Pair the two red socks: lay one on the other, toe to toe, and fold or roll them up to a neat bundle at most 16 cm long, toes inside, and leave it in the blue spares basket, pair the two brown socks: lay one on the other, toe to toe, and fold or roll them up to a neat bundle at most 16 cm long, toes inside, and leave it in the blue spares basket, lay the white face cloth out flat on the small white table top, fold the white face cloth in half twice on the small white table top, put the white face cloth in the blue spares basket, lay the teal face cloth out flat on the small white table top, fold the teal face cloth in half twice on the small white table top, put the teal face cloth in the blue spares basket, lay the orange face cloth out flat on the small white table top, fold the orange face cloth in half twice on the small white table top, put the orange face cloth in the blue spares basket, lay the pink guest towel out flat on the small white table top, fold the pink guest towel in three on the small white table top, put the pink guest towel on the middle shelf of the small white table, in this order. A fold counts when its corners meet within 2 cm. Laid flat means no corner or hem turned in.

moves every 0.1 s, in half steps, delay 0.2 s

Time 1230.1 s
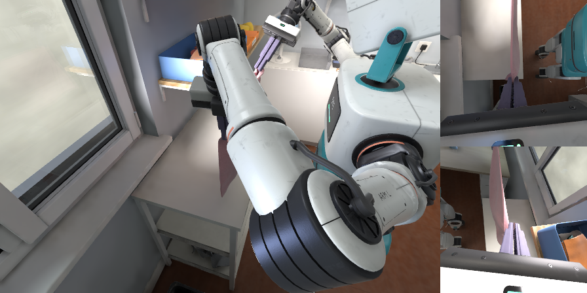C541 R533579452445575465424471558004e625575506 L504591365504597524598501480003e519546277

hold
hold
hold
hold
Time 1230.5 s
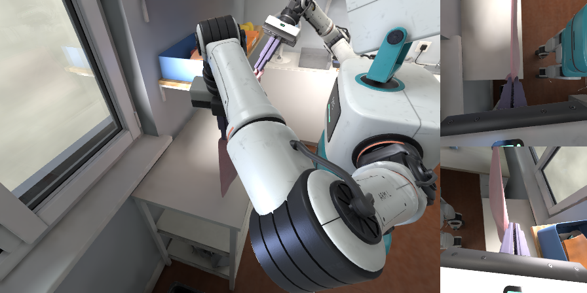C541 R533579452445575465424471558004e625575506 L504591365504597524598501480003e519546277

hold
hold
hold
hold
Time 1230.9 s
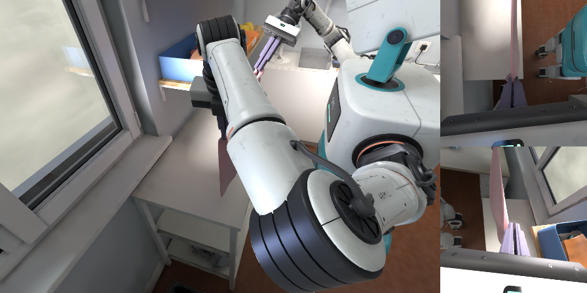C541 R533579452445575465424471558004e625575506 L504591365504597524598501480003e519546277

hold
hold
hold
hold
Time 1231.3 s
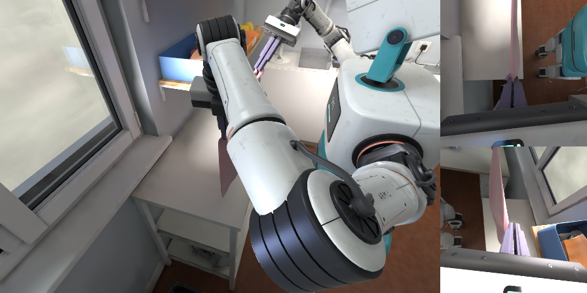C541 R533579452445575465424471558004e625575506 L504591365504597524598501480003e519546277

hold
hold
hold
hold
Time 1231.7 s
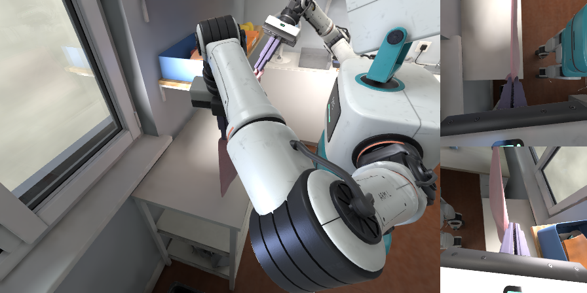C541 R533579452445575465424471558004e625575506 L504591365504597524598501480003e519546277

hold
hold
hold
hold
